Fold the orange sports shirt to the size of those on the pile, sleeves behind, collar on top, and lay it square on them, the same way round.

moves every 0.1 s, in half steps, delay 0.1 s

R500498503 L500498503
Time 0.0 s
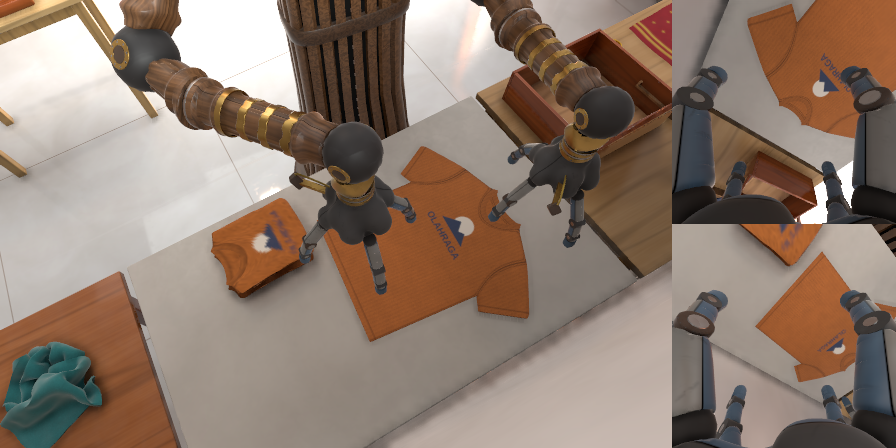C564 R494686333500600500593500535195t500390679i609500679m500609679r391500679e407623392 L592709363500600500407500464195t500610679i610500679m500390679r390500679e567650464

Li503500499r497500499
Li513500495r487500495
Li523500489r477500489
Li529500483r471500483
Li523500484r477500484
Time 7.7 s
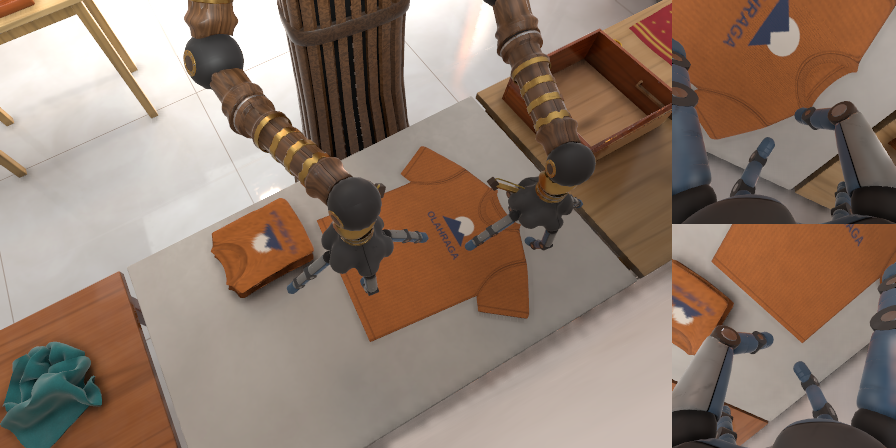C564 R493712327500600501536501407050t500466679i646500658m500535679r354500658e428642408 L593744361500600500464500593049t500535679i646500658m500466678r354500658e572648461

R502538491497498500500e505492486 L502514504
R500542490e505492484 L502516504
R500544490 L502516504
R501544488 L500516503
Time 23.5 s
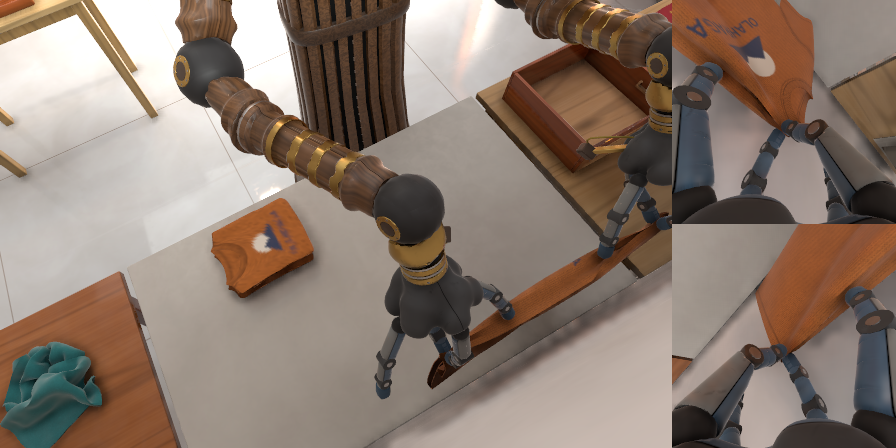C564 R527669277525587457543450425000t500492679i615500677m499511679r384500677e436622381 L621669331525587457457550575000t500508679i615500677m500489680r385500677e577645456

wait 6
R499498504 L499500504
R499500504 L499502504
R499504504 L499504504
R499508504 L499508504
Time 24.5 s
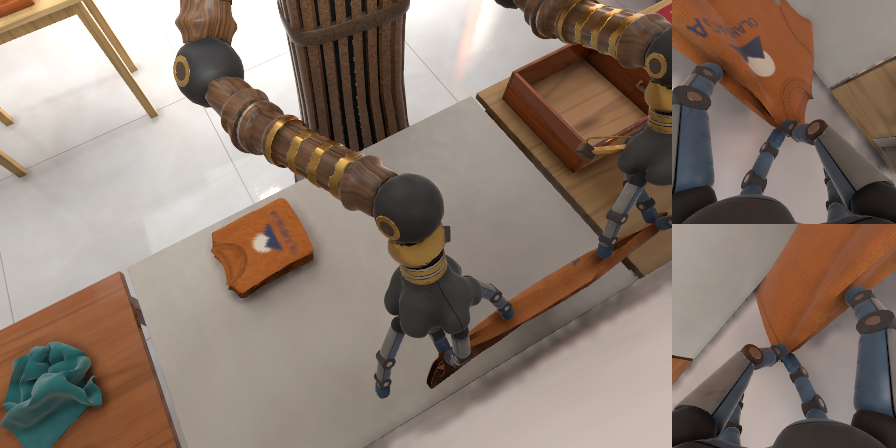C564 R527669277525587457543450425000t500492679i615500677m499511679r384500677e436622381 L621669331525587457457550575000t500508679i615500677m500489680r385500677e577645456

R498512506 L498512506
R497514508 L498516509
R497516510498500499500 L496518512
R495518514 L495518514
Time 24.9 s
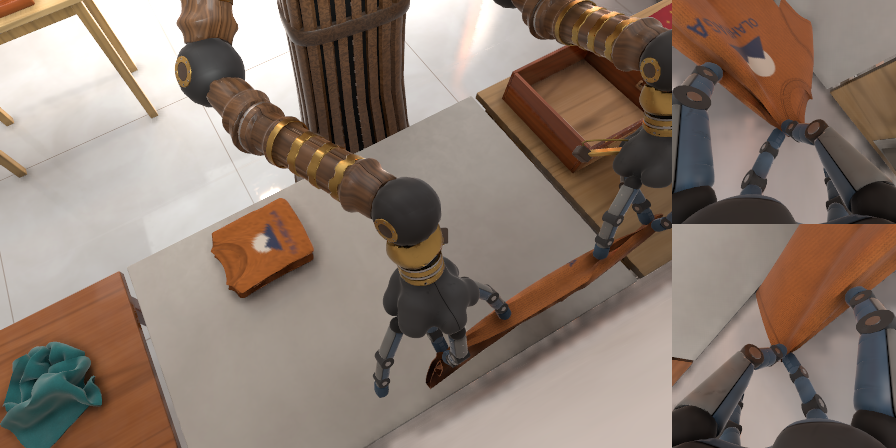C564 R527672278525587457543450425000t500492679i615500677m499511679r384500677e436624383 L621672332525587457457550575000t500508679i615500677m500489680r385500677e576646458

R494520515 L495518514
R494520515 L492520517
R491520518500498500500 L489522522
R489520522e490510510 L488520526
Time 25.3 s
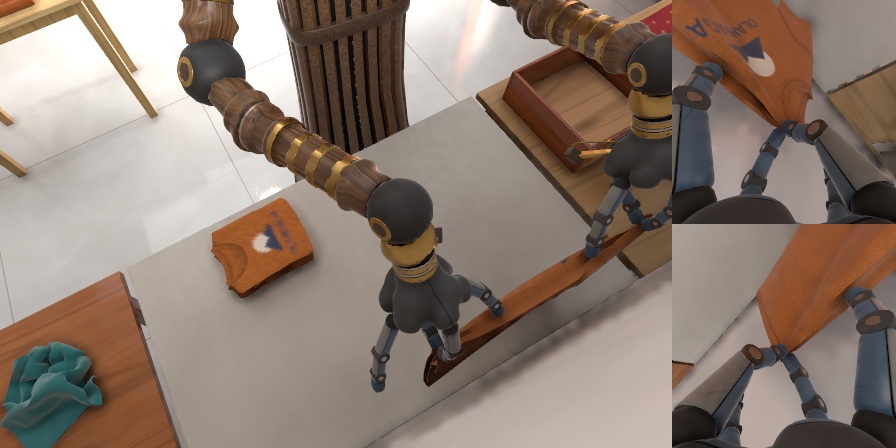C564 R525677280525586456543450425000t500492679i615500677m499511679r384500677e435627386 L619677335525587457457550575000t500508679i615500677m500489680r385500677e575648461

R488518526500498500500 L485518531498498499500
R487518528500498500500 L481520536498496499500
R486522529500498500500 L480522537
R486524529500498500500 L481524538500498500500
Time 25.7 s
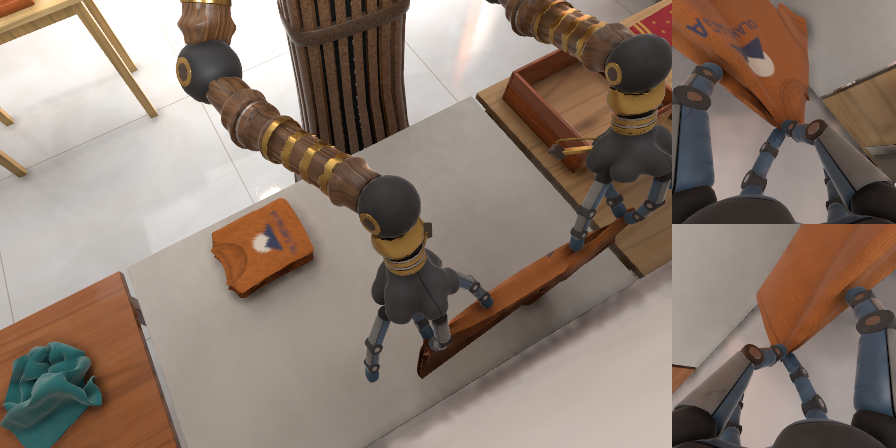C564 R523682285526587457544450426000t500492679i615500677m499511679r384500677e432631391 L616682341526586457456550574000t500508679i615500677m500489680r385500677e572651468

R486526529500496500500 L481528538502496501500
R487528528 L481530538500496500500
R487530528500496500500 L479532539500496500500
R485532526 L477532540500496500500
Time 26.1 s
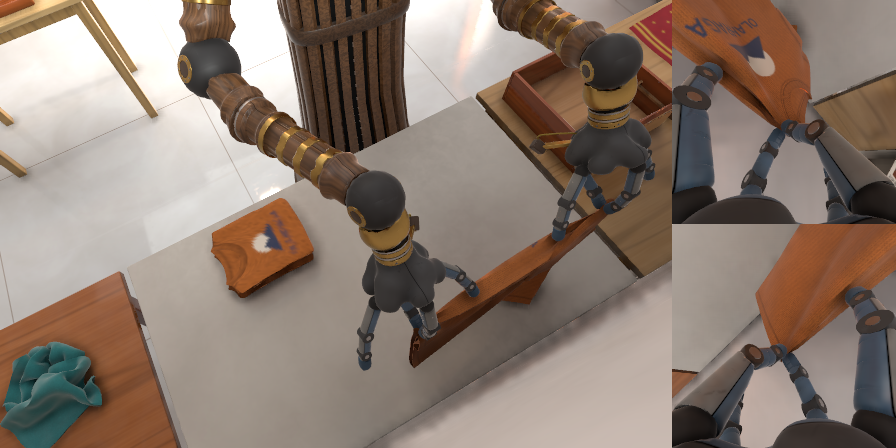C564 R520688291527586458546450427000t500492679i615500677m499511679r384500677e430636398 L611688349527587458454550573000t500508679i615500677m500489680r385500677e569654477

R486532529500496500500e492512524 L477532540500496500500
R486534532e491514526 L480534540
R482534534 L481536538
R481536536 L481538538
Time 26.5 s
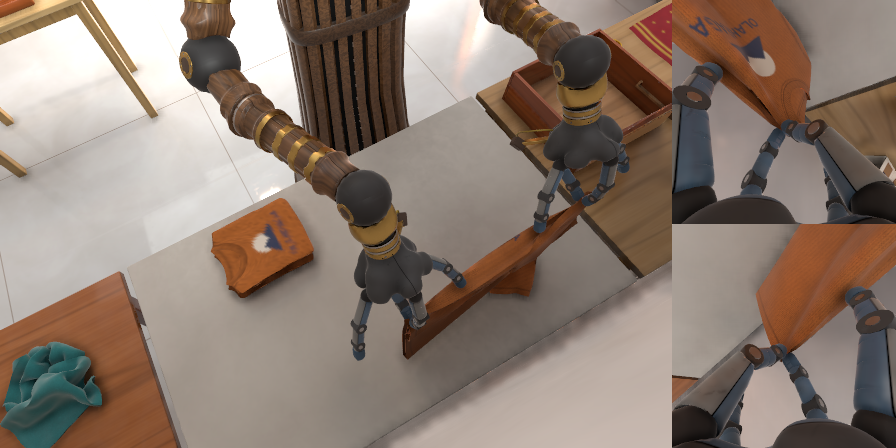C564 R516696297528586458548450428000t500492679i615500677m499511679r384500677e427640405 L606696357528587458452550572000t500508679i615500677m500489680r385500677e565656487

R481536536 L481536538
R481536538500500503500 L481536538
R481536538 L483538537
R481538538 L481538538
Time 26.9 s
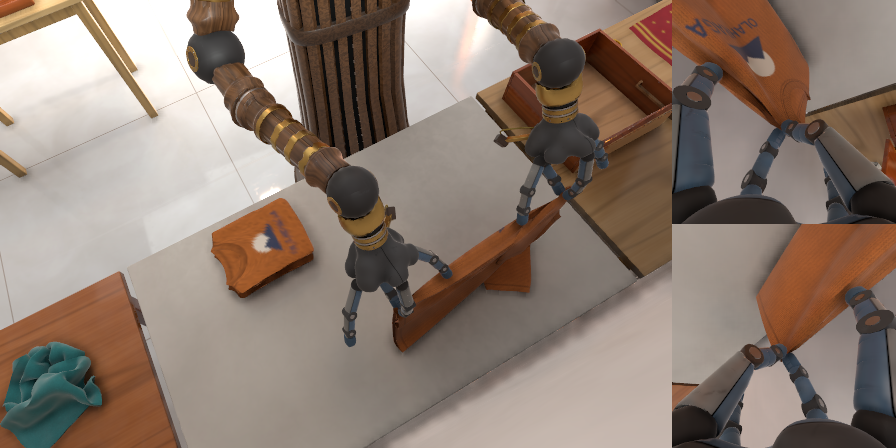C564 R512704305528587458548450428000t500492679i615500677m499511679r384500677e427646416 L602704365528587458452550572000t500508679i615500677m500489680r385500677e562658496

R481538538500500500500 L481538538
R481538538e504518548 L480538537
R481538538 L479540539
R480538537 L480538537
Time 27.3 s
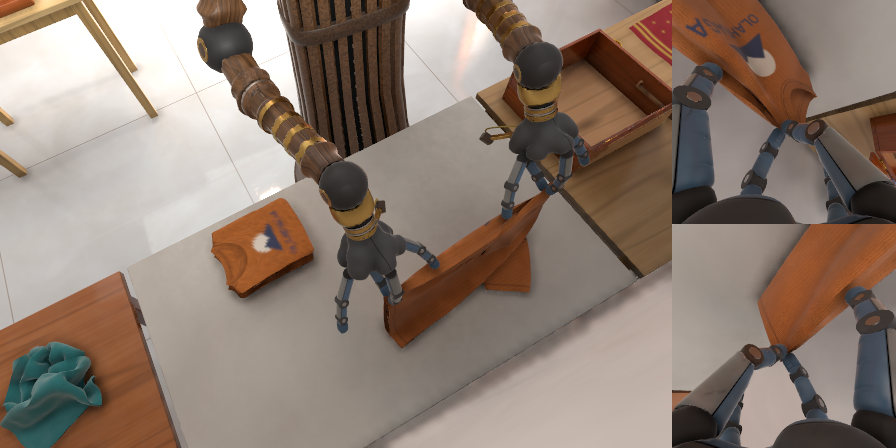C564 R508713313528586458548450428000t500492679i615500677m499511679r384500677e429651428 L598713373528587459452550572000t500508679i615500677m500489680r385500677e559658505

R480538540 L481538538
R480538537e524514555 L483538540
R484534535e509508539 L484536535
R483532532e483502522 L483534532
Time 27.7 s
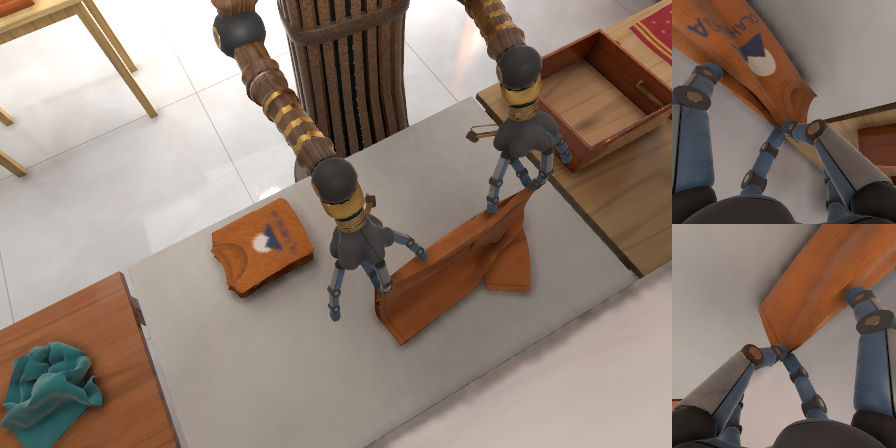C564 R504722321528586458548450428000t500493679i615500677m499511679r384500677e434656442 L594722381528587458452550572000t500508679i615500677m500489680r385500677e557658514

R482532534e460496510 L482532534
R479534534e443490500 L482534534
R481536536e436486492 L481536536
R481536536e437484491 L481534536
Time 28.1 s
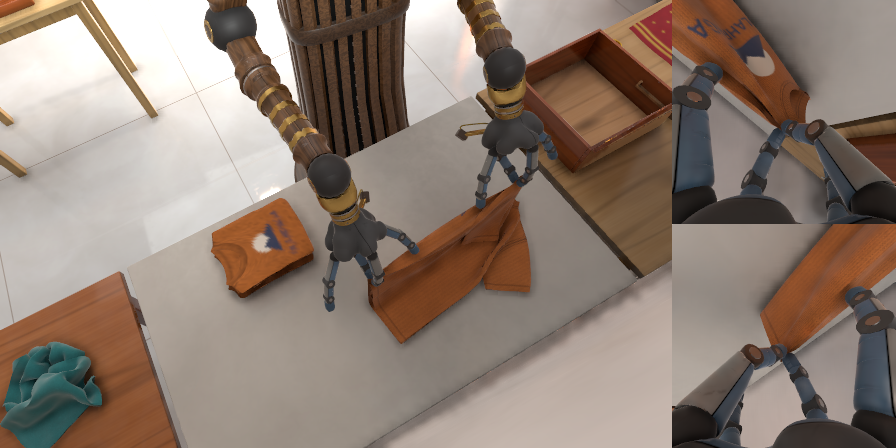C564 R500730328527586458548450428000t500493679i615500677m499511679r384500677e426655445 L590730389528587459452550572000t500508679i615500677m500489680r385500677e555657520

R483534537e441482489 L482534534
R483532537e445480487 L482534534
R483532532e450480483 L483532532
R485530531e456480482 L485532534
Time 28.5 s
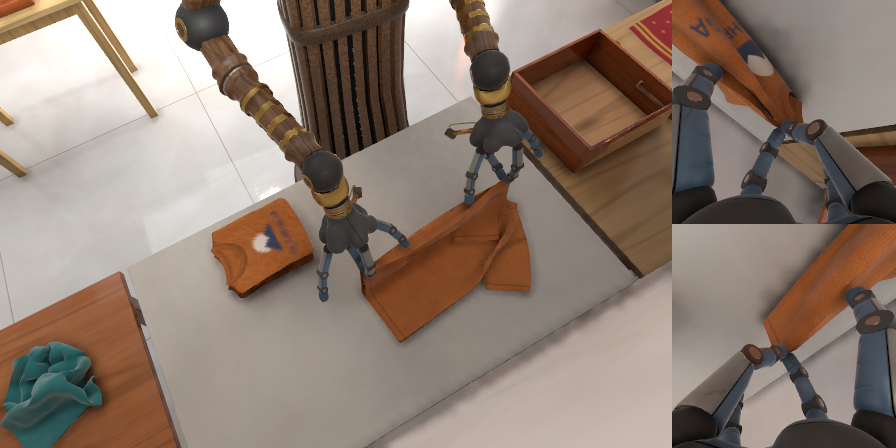C564 R496738335527586458548450428000t500492679i615500677m499511679r384500677e413651444 L586738396528587459452550572000t500508679i615500677m500489680r385500677e553656526

R485530531e459480482 L486532532
R485528531e462480481 L485530531
R486526529e467480481 L486528529
R487526528e471482479 L487526528
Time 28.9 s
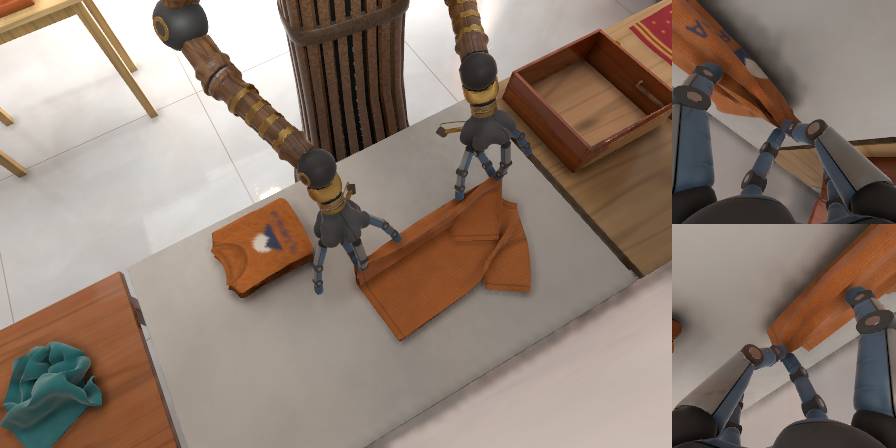C564 R492745342527587458548450428000t500492679i615500677m499511679r384500677e404647440 L582745402528587459452550572000t500508679i615500677m500489680r385500677e552655531

R486526525e478488486 L488524526
R488524523e483490492 L488524523
R488520523e482486487 L489522522
R490518523e486488489 L490520523
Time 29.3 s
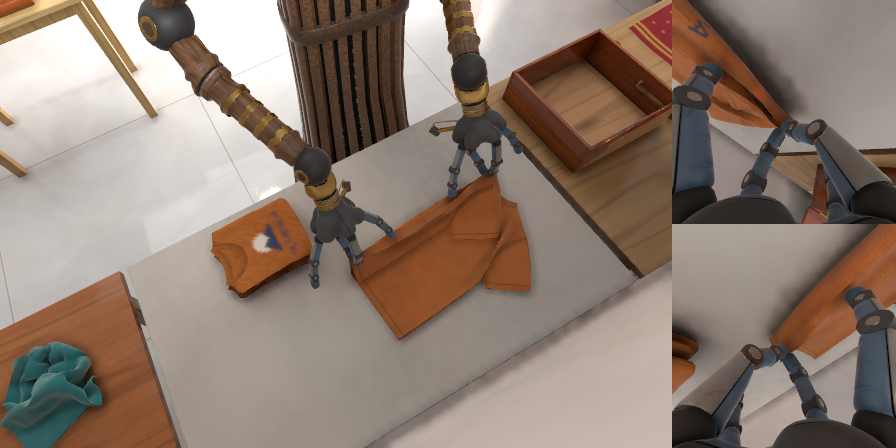C564 R489751347527587458548450428000t500492679i615500677m499511679r384500677e399644438 L579751408528587459452550572000t500508679i615500677m500489680r385500677e551654534

R492518521 L492518521
R492516517 L491516518
R492514517 L492514517
R494510515 L495512516
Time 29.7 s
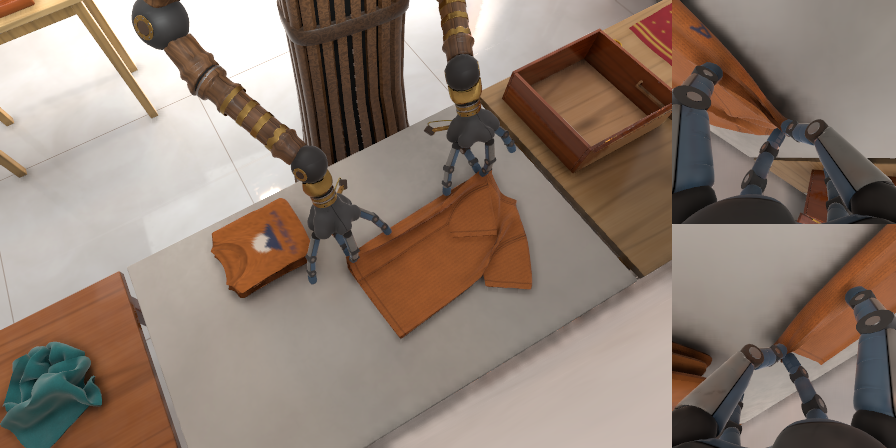C564 R487755351528587458548450428000t500492679i615500677m499511679r384500677e397643437 L577755412528587458452550572000t500508679i615500677m500489680r385500677e550653537

R494508511 L496510512
R496508509 L497508508
R498504509 L498506506
R500502507e496494489 L498504506
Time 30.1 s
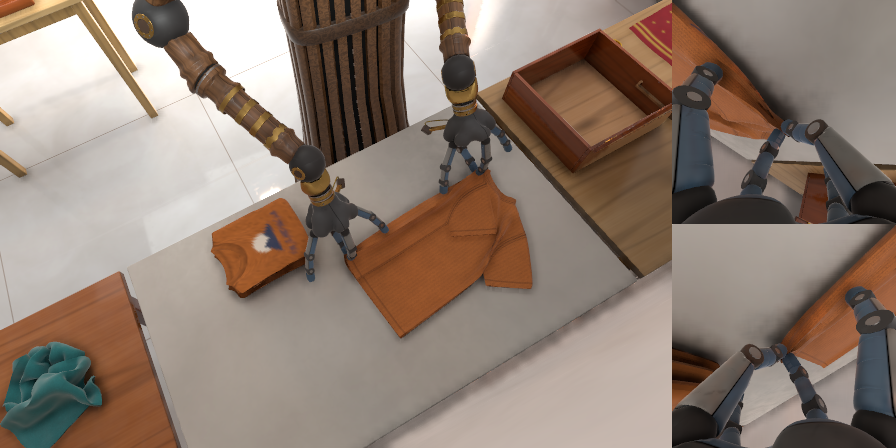C564 R485758353528587458548450428000t500492679i615500677m499511679r384500677e397643439 L575758414528587458452550572000t500508679i615500677m500489680r385500677e550653538

Re494494485
hold
hold
hold
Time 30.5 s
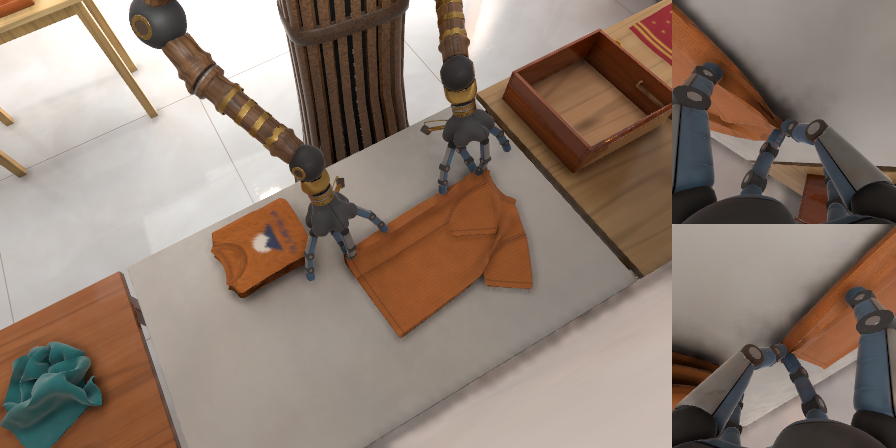C564 R485758354528587458548450428000t500492679i615500677m499511679r384500677e396642437 L575758414528587459452550572000t500508679i615500677m500489680r385500677e549653538

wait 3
L502500504
hold
hold
L502500501
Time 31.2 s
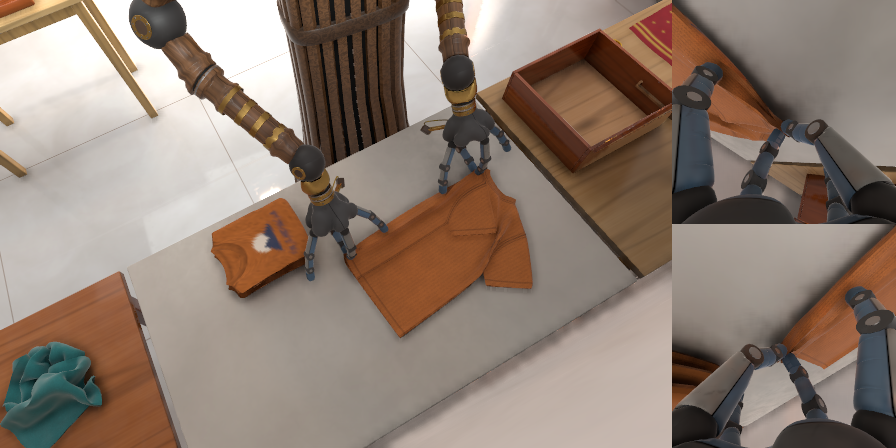C564 R485758354528587458548450428000t500492679i615500677m499511679r384500677e396642437 L575758415528587459452550572000t500508679i615500677m500489680r385500677e549653538

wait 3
Rt500523484i501500500m501467476 Lm500534475r499500500
Rt500514489i508500496m501478483r492500496 Lt500486490i508500497m500523483r492500496
Rt500493499i520500489m501499495r480500489 Lt500506498i517500491m500501494r480500489
Rt500483500i522500487m501514499r478500487 Lt500517500i522500487m500485499r480500488
Rt500482501i521500486m501518501r480500486 Lt500520501i520500486m500482501r484500489
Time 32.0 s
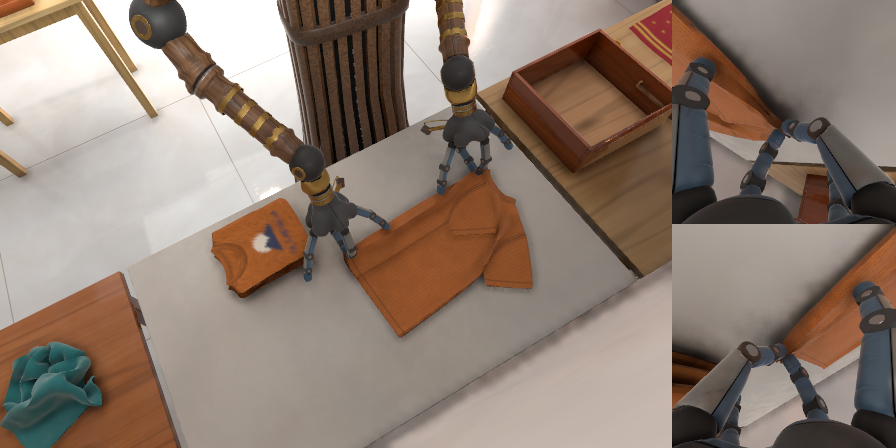C564 R485758354528587458548450428001t500490678i628500671m500511676r372500671e396642437 L575758414528587459452550572001t500511677i626500672m500490677r373500671e550653538

Rt500484501i514500490m500518504r486500489 Lt500516501i514500490m500481503r486500489
Rt500494500i508500493m500508502 Lt500506501i509500493m500492502
Li506500496r494500495
Ri502500498 Lt500499500r497500498
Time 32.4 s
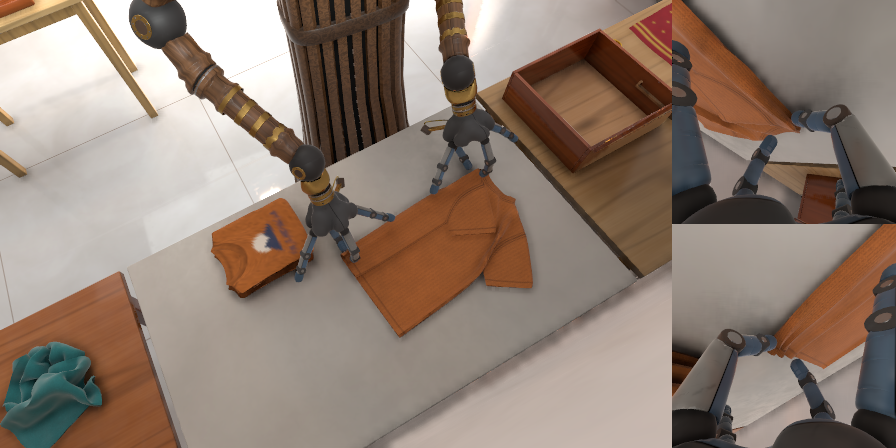C564 R485758354528587458548450428036t500472679i644500660m500528679r355500658e396642437 L575758414528587459452550572037t500529679i644500659m500472679r356500659e550653538

Lr498500499
Ri505500496
Ri504500496 Li501500499
Ri502500498
